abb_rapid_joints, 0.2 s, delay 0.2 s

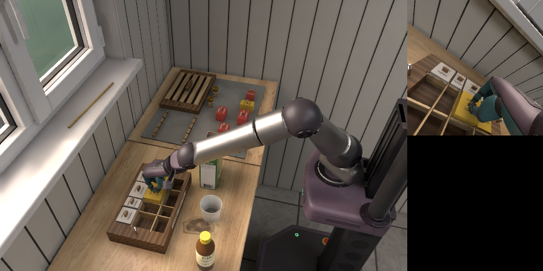R joints -46 44 -33 87 3 16 30, 654 217 91, 9 0 -100, 99 -6 9, 0, tips 15 37 124, 17 53 126, 6 45 63, -10 43 56, -22 42 51. Torso joints 681. Base. Camera 284 886 1052, 20 -70 -69, -96 -27 -1
MoveAbsJ [-46.5,44.1,-32.9,86.8,3.3,16.4,30.2], vmax, fine, tool0;
g_MoveTo 0.0;
Set_thumb [15.3,37.1,124.3];
Set_index [16.6,52.9,126.0];
Set_middle [6.5,44.8,63.0];
Set_ring [-9.9,43.4,55.8];
Set_little [-22.0,42.0,51.0];
Set_torso [681.3];
Set_base [0.0,0.0,0.0];

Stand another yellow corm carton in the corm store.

MoveAbsJ [-46.4,45.0,-32.7,87.4,3.5,15.0,30.5], vmax, fine, tool0;
g_MoveTo 1.9;
Set_thumb [15.2,32.7,124.3];
Set_index [16.0,57.8,126.2];
Set_middle [6.5,44.8,62.9];
Set_ring [-10.0,43.7,55.6];
Set_little [-21.7,42.0,51.2];
Set_base [0.0,-0.1,0.0];
